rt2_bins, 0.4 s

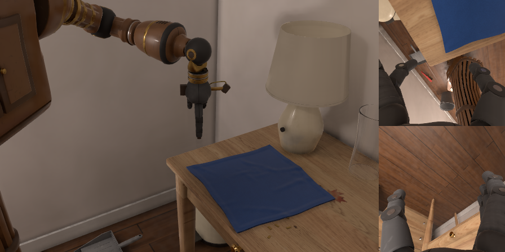R 579 -237 77, 0 0 -100, 0 100 0, 126, tips 0 -75 145, 23 74 147, 0 74 147, -23 74 147. L 399 487 156, 0 -1 -100, 29 -96 0, 91, tips 0 58 146, 23 -103 129, 0 -51 147, -23 -103 129. Camera 651 -502 722, -24 84 -49, 96 27 -1

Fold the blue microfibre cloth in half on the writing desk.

0 128 128 128 128 128 128 0 128 128 128 128 128 128 128 128 128 128 128 128 127 109 110 129 127 176 133 128 120 128 128 128 128 128 140 128 128 128 128
